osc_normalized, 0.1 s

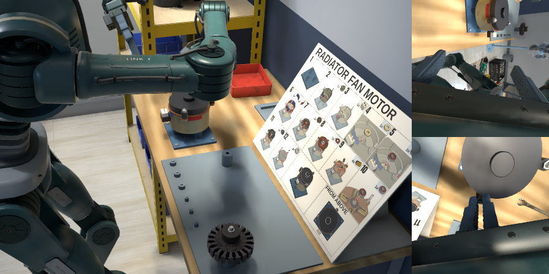R 457 30 121, -1 0 -100, -62 79 1, 9. L 289 247 178, 19 -79 -59, -24 -62 75, 110. Base. Camera 139 -965 711, 24 78 -57, 96 -29 1

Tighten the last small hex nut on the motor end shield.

[0.000, 0.003, 0.001, 0.000, 0.000, -0.069, 1.00, 0.000, 0.000, 0.000, 0.000, 0.000, 0.000, -1.00, 0.000, 0.000, 0.000]
